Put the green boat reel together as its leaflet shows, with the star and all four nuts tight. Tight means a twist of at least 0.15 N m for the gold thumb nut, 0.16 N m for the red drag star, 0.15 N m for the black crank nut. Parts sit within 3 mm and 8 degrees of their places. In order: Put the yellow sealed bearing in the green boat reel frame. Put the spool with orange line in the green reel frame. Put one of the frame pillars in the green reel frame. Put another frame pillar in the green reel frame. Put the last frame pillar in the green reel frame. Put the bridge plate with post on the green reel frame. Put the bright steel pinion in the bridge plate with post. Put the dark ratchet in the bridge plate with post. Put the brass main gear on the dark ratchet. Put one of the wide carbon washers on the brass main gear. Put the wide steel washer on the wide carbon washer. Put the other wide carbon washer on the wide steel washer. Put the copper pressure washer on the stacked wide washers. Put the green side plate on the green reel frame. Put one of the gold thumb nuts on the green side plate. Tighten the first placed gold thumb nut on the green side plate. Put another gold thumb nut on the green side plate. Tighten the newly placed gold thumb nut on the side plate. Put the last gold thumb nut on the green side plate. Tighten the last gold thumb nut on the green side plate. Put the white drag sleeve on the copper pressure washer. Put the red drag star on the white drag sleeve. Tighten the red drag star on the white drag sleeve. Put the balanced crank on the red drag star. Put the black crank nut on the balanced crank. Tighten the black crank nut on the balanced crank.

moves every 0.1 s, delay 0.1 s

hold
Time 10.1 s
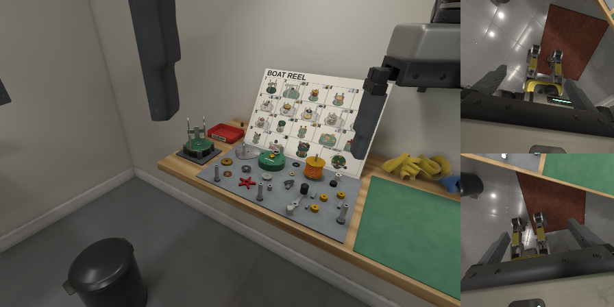C531 R550535301500600500599500485110e605513268 L474513282500600500599500485110e410492286 E508531

E505505
E515514
E522520
E518517
hold
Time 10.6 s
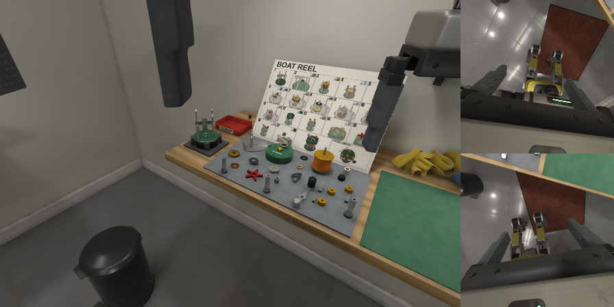C534 R554534299500600500598500480110e607512263 L477512283500600500598500480110e413491290 E511534

hold
hold
hold
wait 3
R500495500e500495500 L500495500e500495500
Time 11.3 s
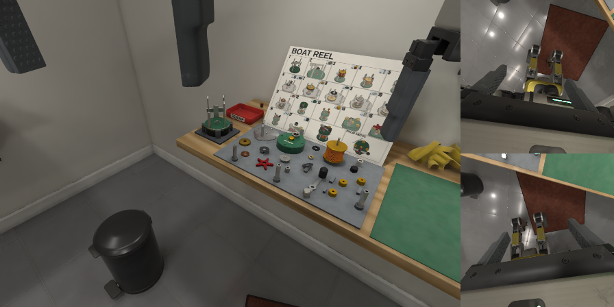C536 R556533297500600500597500477110e608511259 L479511284500600500597500477110e416490293 E513536

R500487500e500487500 L500487500e500487500
R500479500e500480500 L500479500e500480500
R500475500e499477500 L500475500e501477500
R500475500e499477500 L500475500e501477499
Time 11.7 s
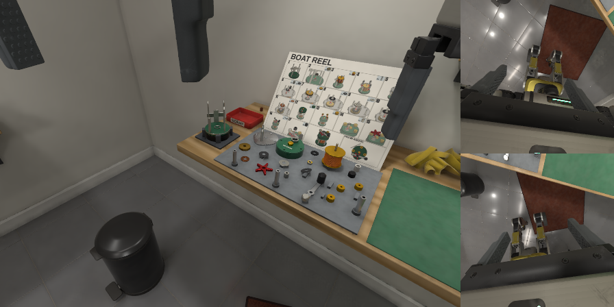C536 R556532297500600500597500477110e608512259 L479511284500600500597500477110e416491293 E513536

R500478500e499479500 L500478500e501479499
R500484500e501482500 L500484500e499482501
R500492500e502488500 L500492500e498488502
hold
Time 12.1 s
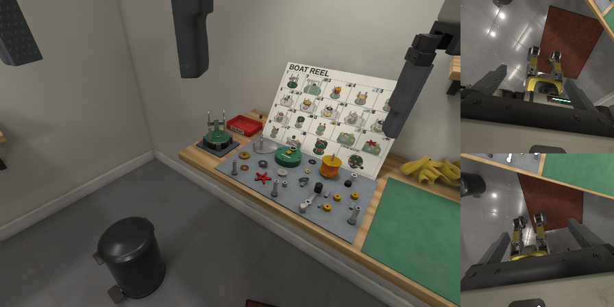C536 R556532297500600500597500477110e608510259 L479510284500600500597500477110e416490293 E513536

hold
L500500500
hold
hold
B505500495
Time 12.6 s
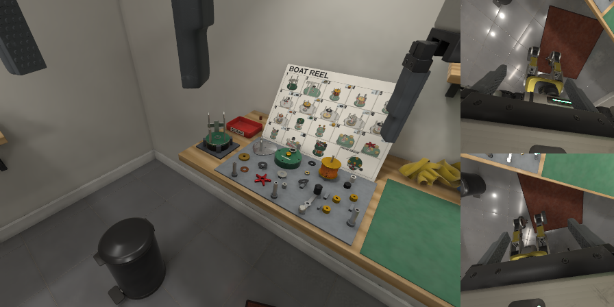C536 R556533297500600500597500477110e609511259 L479512284500600500597500477110e415490293 E513536

B516500486
B530499474
B542499463
B551498455
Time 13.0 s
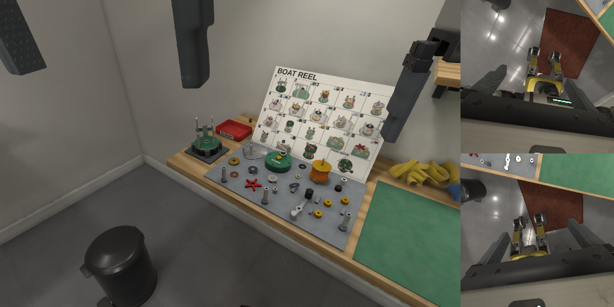C535 R557533297500600500597500477110e608511258 L479512284500600500597500477110e414490290 E513536

L501500501 B557497449
R501500500 B561497446
B561497445
B558497447
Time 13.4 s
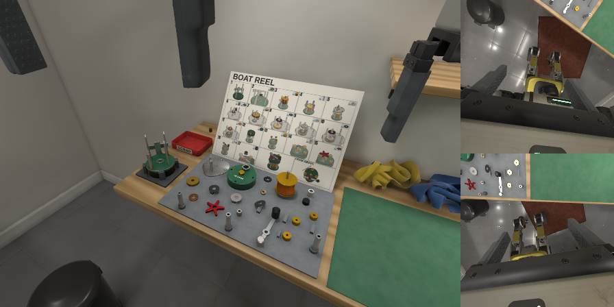C536 R557533297500600500597500477110e607511258 L479512284500600500597500477110e413490288 E513536

B552497453
B544498460
B534499470
B521500481
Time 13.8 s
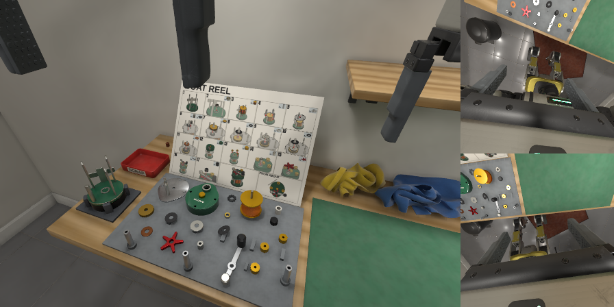C536 R557534297500600500597500477110e607511258 L479512284500600500597500477110e414490290 E513536

B508500492
R498499498
hold
hold
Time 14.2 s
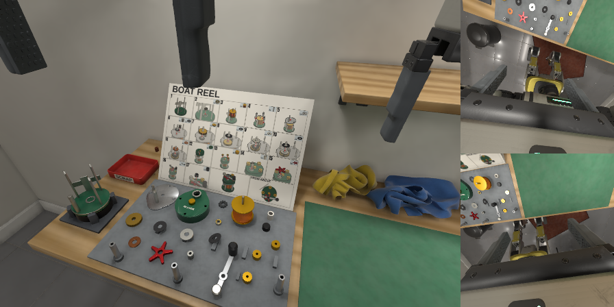C536 R556533297500600500597500477110e608511259 L479512284500600500597500477110e416490293 E513536

hold
hold
hold
R512500497
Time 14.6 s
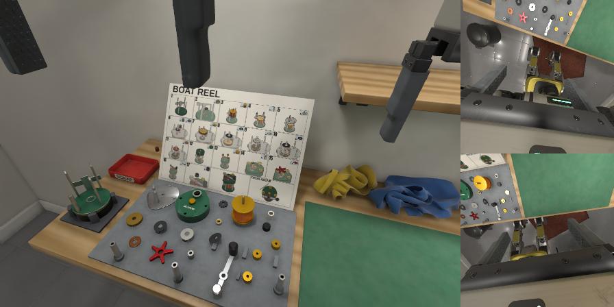C536 R556533297500600500597500477110e608511259 L479512284500600500597500477110e416490293 E513536

R525500494e514500481
R536500491e519498470
R542499490e520499465
R545500490e518500464
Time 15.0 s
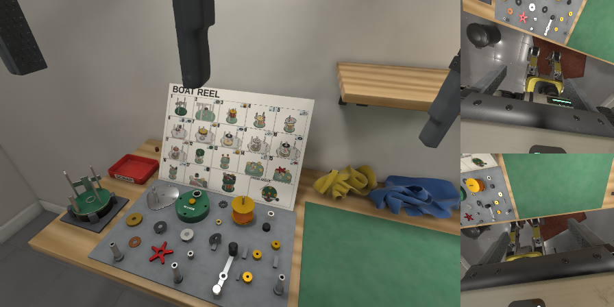C536 R568533294500600500597500477110e614511251 L479512284500600500597500477110e416490293 E513536

R545500490e515500465
R545500490e512500466
R543501490e509499469
R536501491e506499475
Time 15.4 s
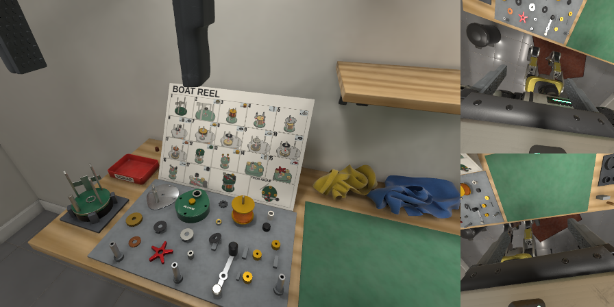C536 R588533289500600500597500477110e620511236 L479511284500600500597500477110e416490293 E513536

R526500494e504500483
R514499497e502501492
Re500499498
hold
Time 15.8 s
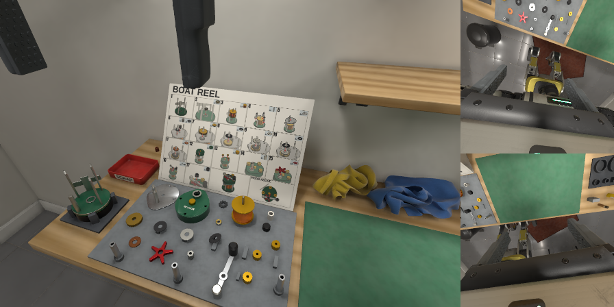C536 R598534287500600500597500477110e622511228 L479512284500600500597500477110e416490293 E513536

hold
L501494506500498500500
L503493512500497500460e501493494
L505512519500495500460e495495493
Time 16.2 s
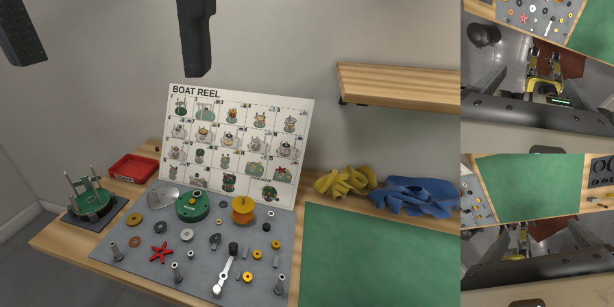C536 R598534287500600500597500477110e622511227 L479510286500600500598500479110e416490293 E513536

L506533525500493500460e493506501
L506543528500492500460
L506544528500492500460
L506544527500492500487
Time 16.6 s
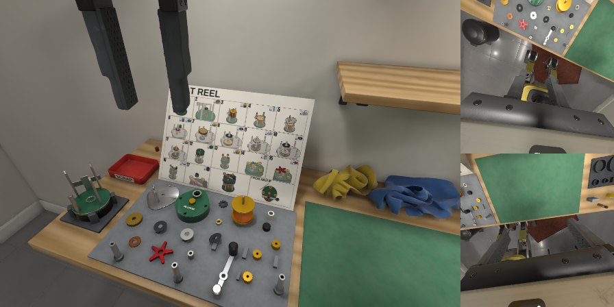C536 R598534287500600500597500477110e622511227 L482524297500600499599500489028e414492294 E513536

L506545526501493500500
L506544526501493499500e500517511
L506543527500492499500e501516510
L506544527500492500500e504517511
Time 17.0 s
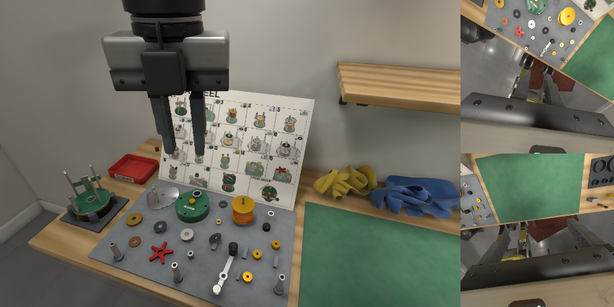C536 R598534287500600500597500477110e622511227 L484542307500600500600500499026e414500300 E513536

L506545527500492500500e506520513
L506544527501492500500e506524514
L506543526501493500500e508523513
L507543526501493500500e510520511
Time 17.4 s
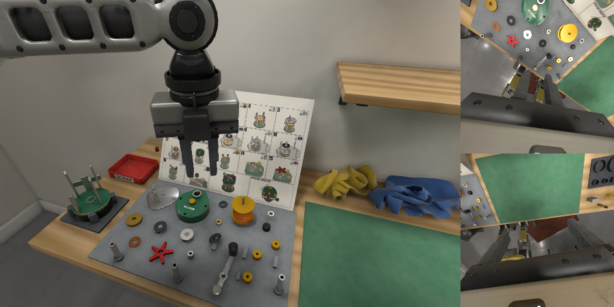C536 R598534287500600500597500477110e622511227 L487562319500600499599500511026e416509305 E513536

L507544527500492500500e510519510
L506544527500492500500e512520510
L505544526501492500500e512521509
L505543523501493499500e512521508
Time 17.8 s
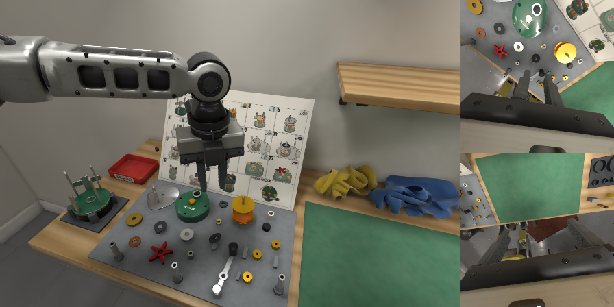C536 R598534287500600500597500477110e622511227 L490581331499600499597501523026e422518310 E513536

L504540519500495499500e512520507
L502535512
L501531505501499500500
L501528501
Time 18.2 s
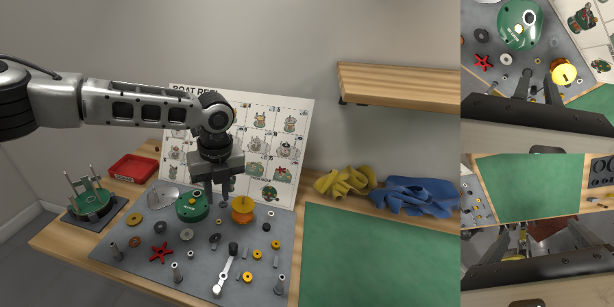C536 R598534287500600500597500477110e622511227 L492601339500600499595500530026e426527313 E513536

L501527500
L501526500
L500522500
L500513500
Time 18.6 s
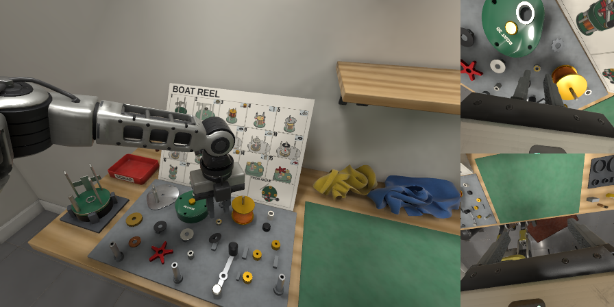C536 R598534287500600500597500477110e622511227 L492613339500600500595500531026e428534314 E513536

L500504500
hold
hold
L500507499e500499500
L499513499
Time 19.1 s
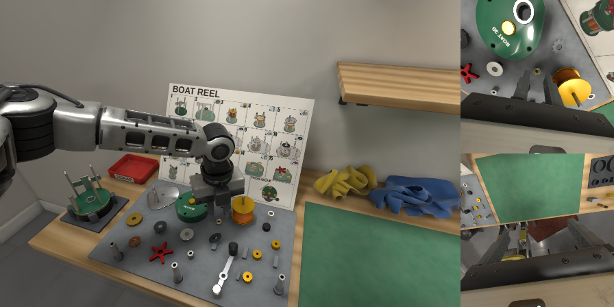C536 R598534287500600500597500477110e622511227 L492615339500600500595500531026e429536314 E513536

R500500500 L499513499
L500510499
hold
L500501500
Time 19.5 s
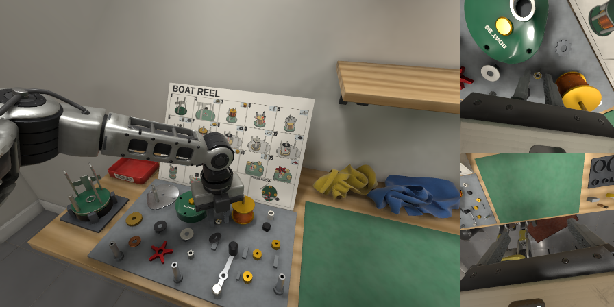C536 R598533287500600500597500477110e622511228 L492620339500600500595500531026e430537314 E513536

L500500500500500500474
hold
hold
hold
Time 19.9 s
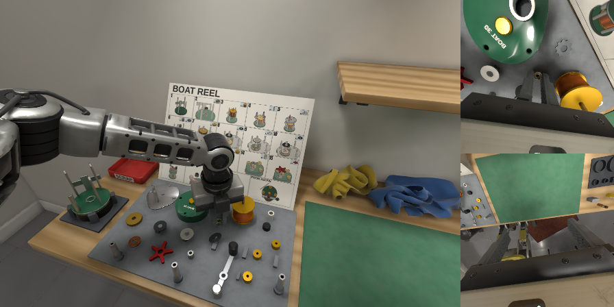C536 R598533287500600500597500477110e622511228 L492620339500600500595500531015e430537314 E513536

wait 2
L500485501
L499468501
L500457500
L500452500e493475497
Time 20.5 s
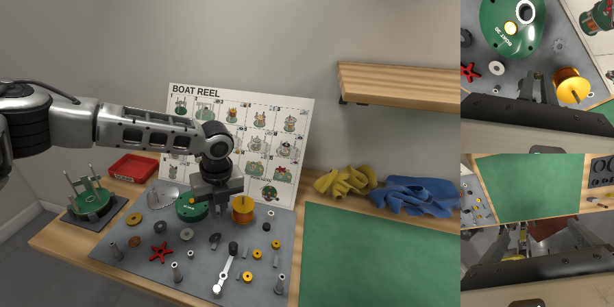C536 R598533287500600500597500477110e622511228 L491611339500600500595500531015e428534314 E513536

L498450501e493474496
L494452501500499500500e490475494
L478462502500498500500
L462474505499497500500
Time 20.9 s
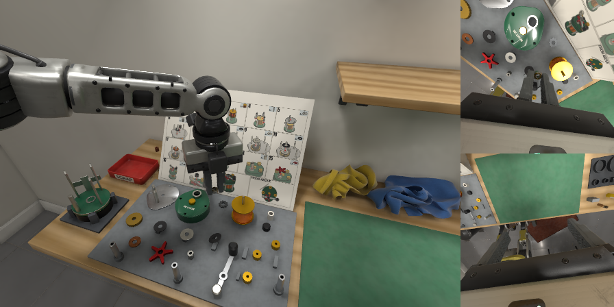C536 R598534287500600500597500477110e622511227 L489590339500600501595500531015e424524312 E513536

L451488507499497500500
L447497508500496500500
L446500508500496501500
L446500508500496501500e468502479
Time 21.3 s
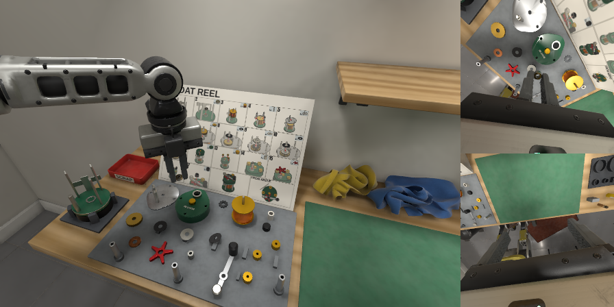C536 R598534287500600500597500477110e622511227 L470585342501600500593499536015e408522305 E513536

L446500508500496500500e470503478
L446500508500496500500e473504478
L446501508500496501500
L447500509500496501500
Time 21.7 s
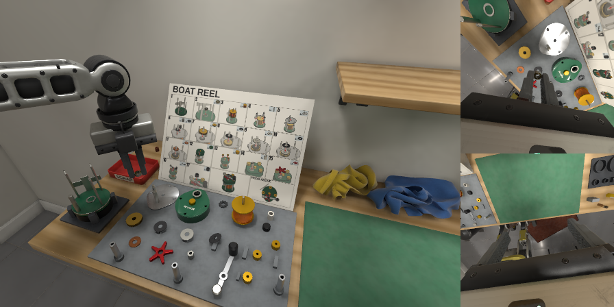C536 R598534287500600500597500477110e622511227 L444585346501600500591500542015e395524295 E513536

L447499508500496500500
L447500507500496500500
L447501508500497501500
L451504508500497501500
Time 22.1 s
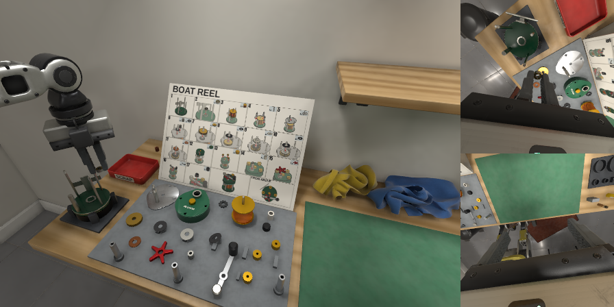C536 R598534287500600500597500477110e622511227 L420585350501600500588499547015e386527287 E513536

L466512505500497500500
L482520502
L493522501e500502500
L499521500
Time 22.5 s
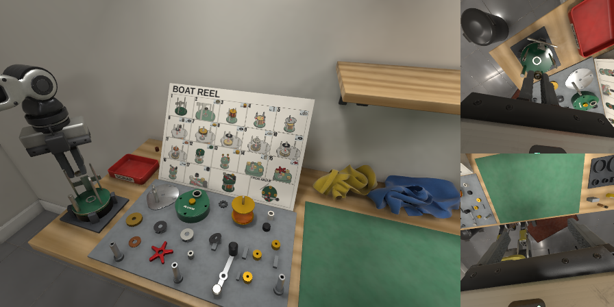C536 R598534287500600500597500477110e622511227 L407590351501600500587500550015e384530284 E513536

L501519500
L500520500
L500520500
L500520500
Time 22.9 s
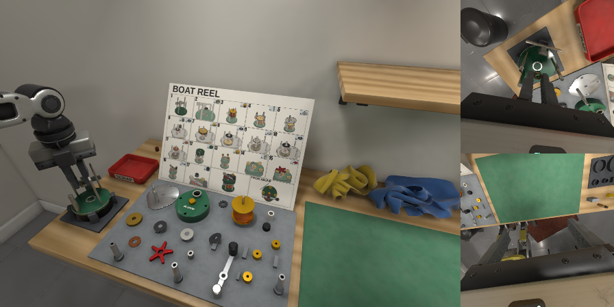C536 R598533287500600500597500477110e622511227 L407599352500600500587500550015e384531284 E513536

L500519500
L500517500
L500510500
hold
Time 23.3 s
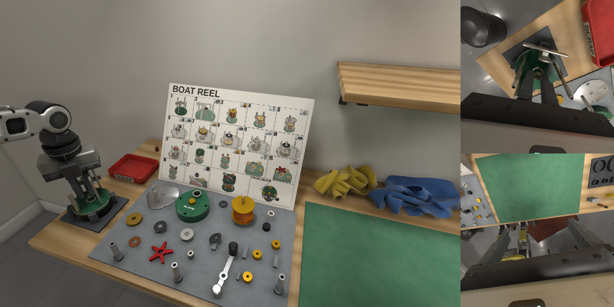C536 R598533287500600500597500477110e622511227 L407608351500600500587500550015e385533286 E513536

L500500500
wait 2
L501502499
L502503499
L501503499
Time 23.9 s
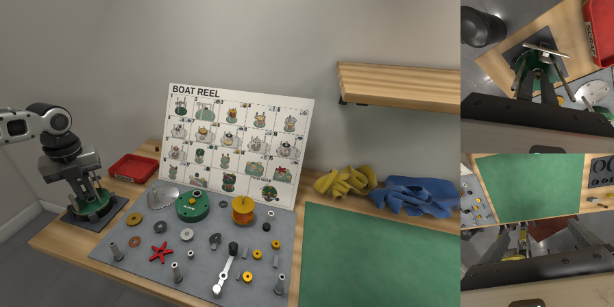C536 R598533287500600500597500477110e622511227 L407608351500600500587500550015e385534286 E513536

hold
hold
hold
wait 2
L500502500
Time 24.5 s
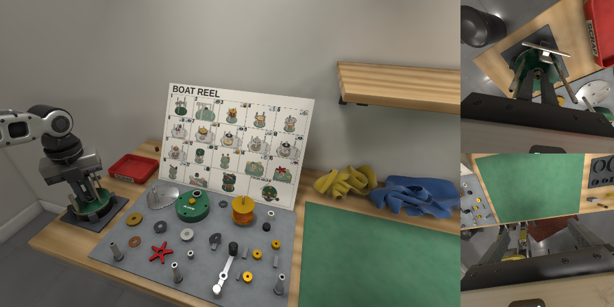C536 R598533287500600500597500477110e622511227 L407609351500600500587500550015e385534286 E513536

L501504499
L501505499
L500505500
L500504500
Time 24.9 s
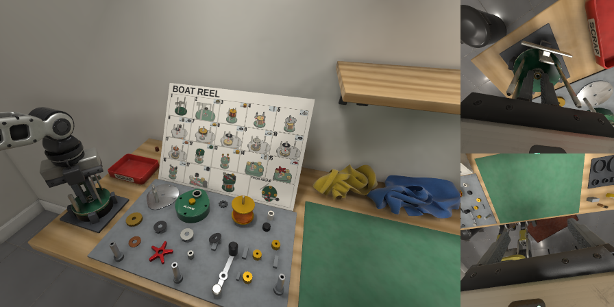C536 R598533287500600500597500477110e622511228 L407611351500600500587500550015e385534286 E513536

hold
hold
L500500500
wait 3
L500500500500500500514
L500500500500500500506
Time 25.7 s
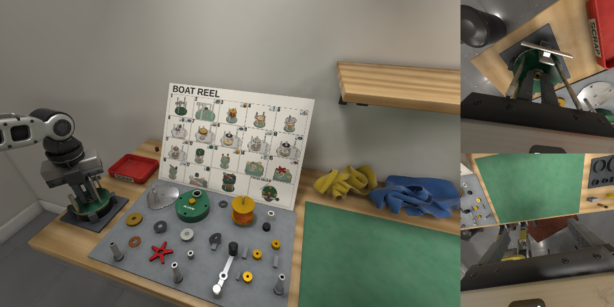C536 R598533287500600500597500477110e622511227 L407611351500600500587500550015e385534286 E513536

hold
hold
L500495500
L500481500
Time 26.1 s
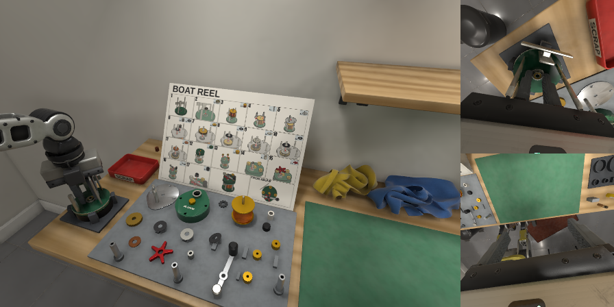C536 R598533287500600500597500477110e622511227 L407611351500600500587500550021e385534286 E513536

L500467500
L500456499
L502450499
L507450500
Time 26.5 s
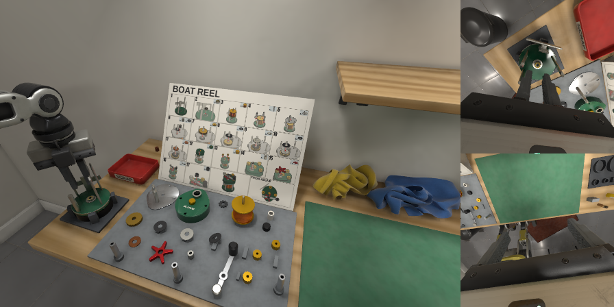C536 R598533287500600500597500477110e622511227 L407598351500600500587500550021e383532283 E513536

L517459499
L535477498e508487509
L549493497500499500504e512490515
L554501496e515493518
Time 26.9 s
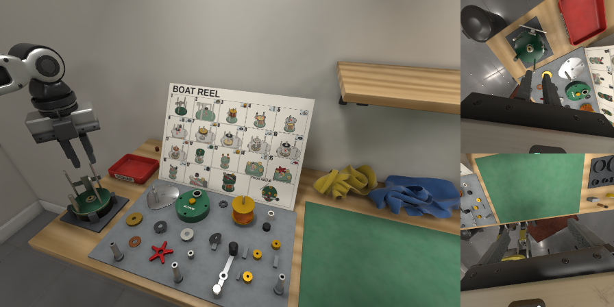C536 R598533287500600500597500477110e622511228 L419581350500600500587500550022e385527285 E513536

L554506496500499500497
L554507496
L555507496
L555506496
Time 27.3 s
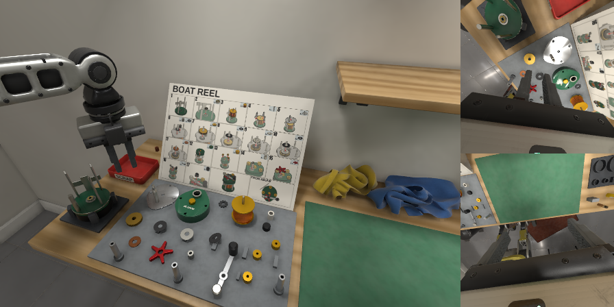C536 R598533287500600500597500477110e622511227 L440583348500600500586500551022e393525294 E513536

L555507497
L554507497e534495523
L554507497500499500500
L554506497
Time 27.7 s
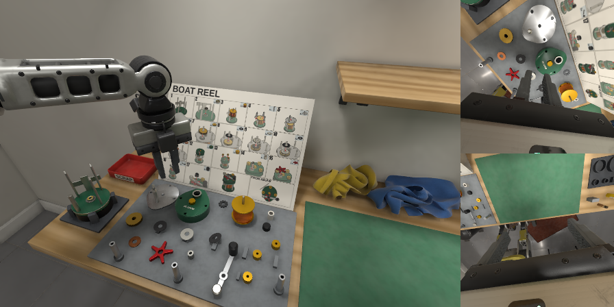C536 R598533287500600500597500477110e622511227 L467586346500600500586500551022e406523304 E513536

L555506496
L555506496
L554507497e546501513
L552510497500499499500e546503510
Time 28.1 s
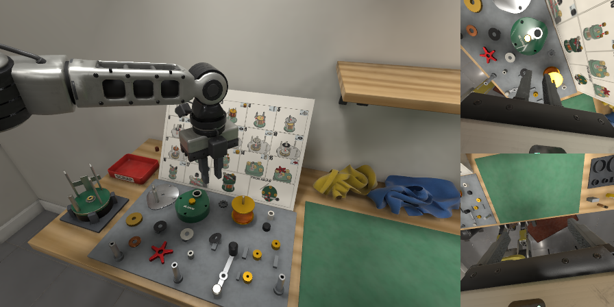C536 R598533287500600500597500477110e622511228 L491589345499600500585501552022e425524312 E513536

L543514497e537507506
L525521498
L509522500
L502513501
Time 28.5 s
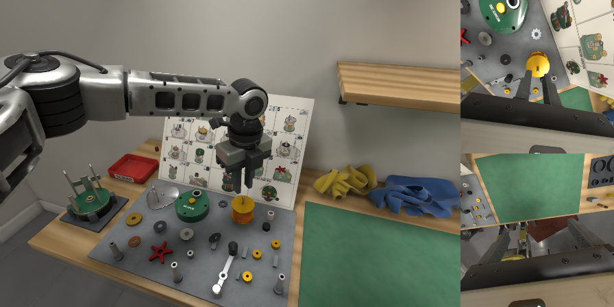C536 R598533287500600500597500477110e622511228 L506596343500600500585500553022e441527315 E513536

hold
hold
hold
L499509499
L499517499
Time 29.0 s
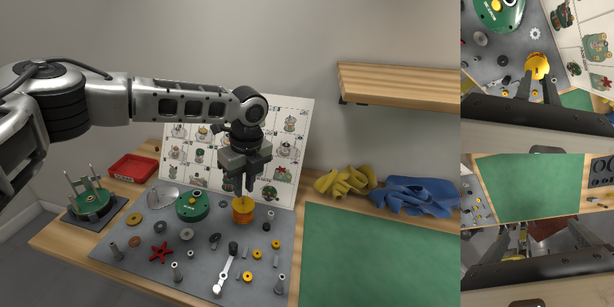C536 R598533287500600500597500477110e622511228 L507598344500600500585500553022e442529316 E513536

L499518499
L500514500
L500508500
hold
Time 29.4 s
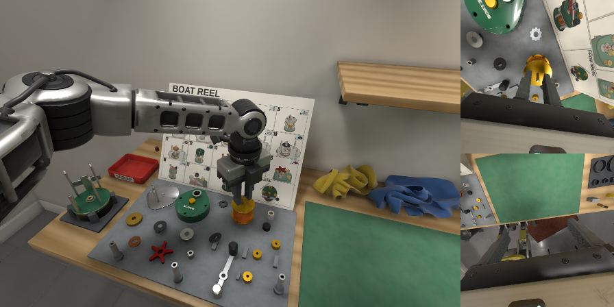C536 R598533287500600500597500477110e622511228 L507605343500600500585500553022e442533316 E513536

L500500500
L500500500500500501478
hold
L500500500500500500500
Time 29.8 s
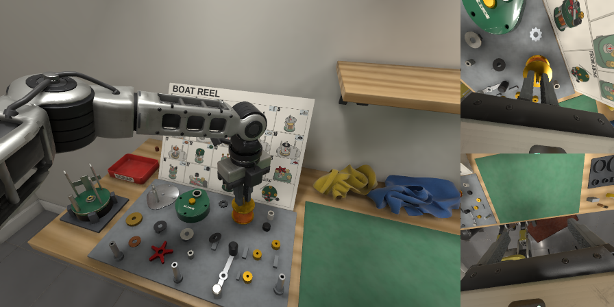C536 R598533287500600500597500477110e622511228 L507606343500600500585500553006e442533316 E513536

hold
hold
hold
L500491500
L499481499
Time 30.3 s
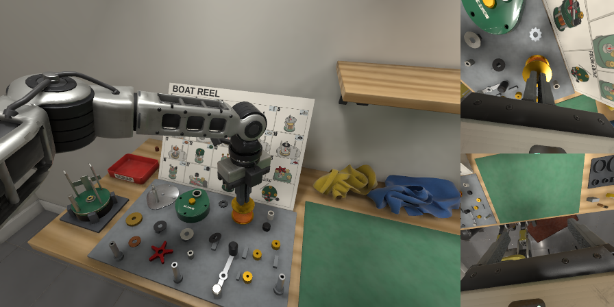C536 R598533287500600500597500477110e622511227 L507606343500600500585500553005e442533316 E513536

L497467499e493481498
L492459501e489477497
L476464502e475481495
L459476503e463487493
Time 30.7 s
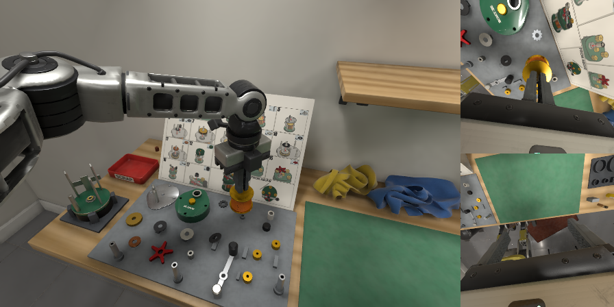C536 R598533287500600500597500477110e622511227 L506595343500600500585500553005e439526315 E513536

L450484504e457492490
L449487504e456496487
L449489504e459497485
L448488505e461497483
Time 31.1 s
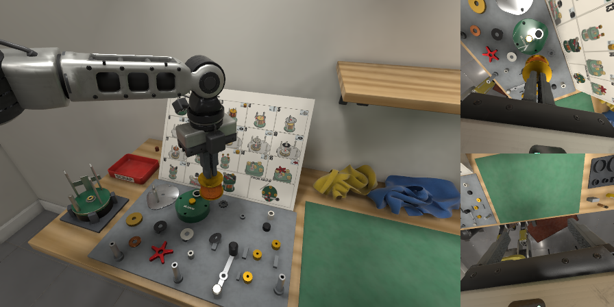C536 R598533287500600500597500477110e622511227 L485585345500600500585500553005e421522311 E513536

L447489504e463498481
L448488504e466499480
L448488504e469500479
L449487504
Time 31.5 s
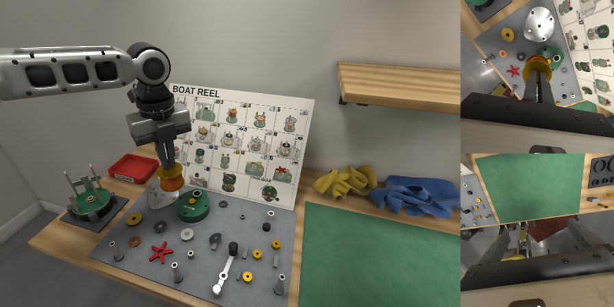C536 R598534287500600500597500477110e622511227 L461580347500600500585500553005e405521303 E513536

L448488504
L448487504
L448487504
L448488504
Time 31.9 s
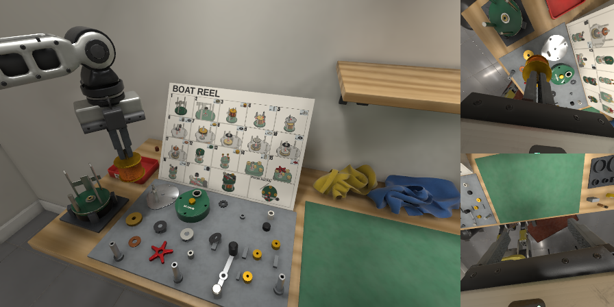C536 R598533287500600500597500477110e622511227 L438574349500600500585500553005e393523293 E513536

L447488504e486501484
L448490505e488499484
L458499504
L469510502
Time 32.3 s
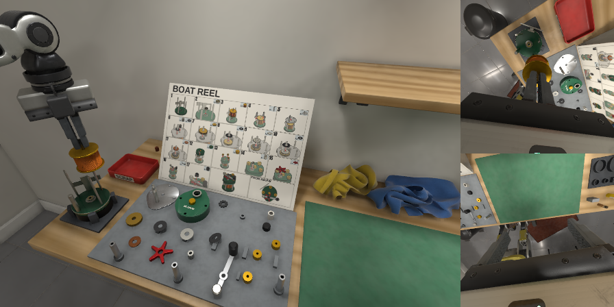C536 R598533287500600500597500477110e622511227 L418569351500600500585500553005e386524286 E513536

L483517501
L495519500
L500519500
L501519500
